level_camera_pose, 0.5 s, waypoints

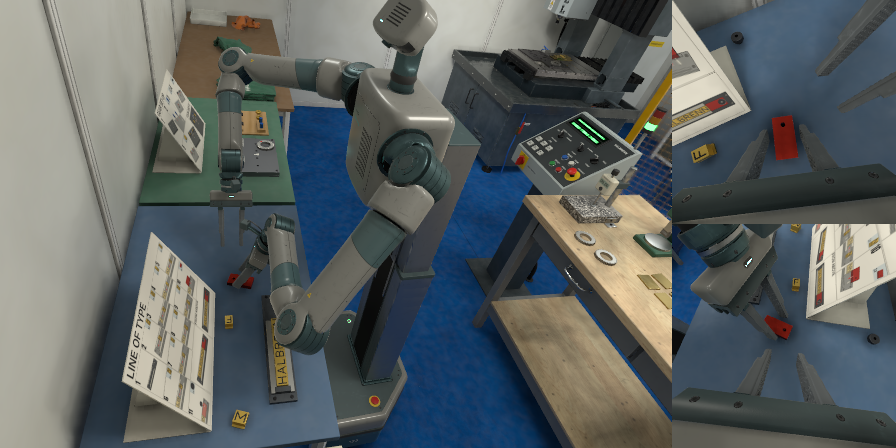R -197 969 998, 9 87 -49, -98 0 -19, 46. L -155 1031 911, -43 90 4, 10 0 99, 56. Camera 1910, 9 64 76, 99 -14 0
R451742500509587451402500481046 L461758478457590504510500599056

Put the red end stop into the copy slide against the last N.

L461760478457590505511500599056
